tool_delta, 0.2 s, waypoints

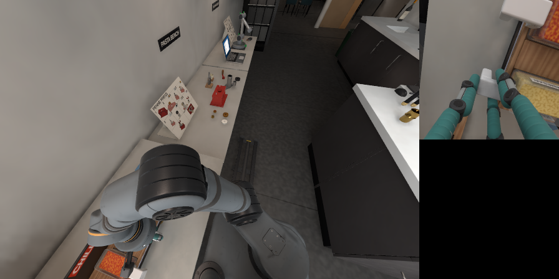R -213 661 39, 3 100 -2, -73 1 -69, 32. Base. Camera 779, 0 79 61, 100 0 0

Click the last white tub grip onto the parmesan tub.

R500500501500499500507 B500500500
